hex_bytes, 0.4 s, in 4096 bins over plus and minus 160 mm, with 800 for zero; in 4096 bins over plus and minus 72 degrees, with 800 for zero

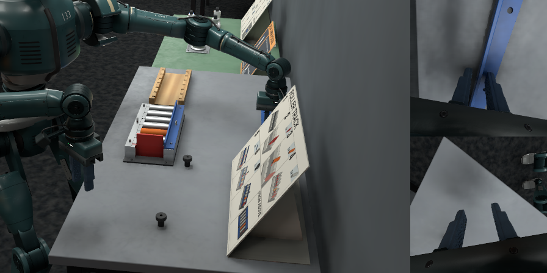R -249 735 1076, 0 100 0, -71 0 71, 40. L 260 838 1575, 0 100 0, -100 0 8, 22. Base. Camera 858, 3 49 87, 100 -5 0

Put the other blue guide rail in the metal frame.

800800800800800800A1F802800805800800800FFF800800800
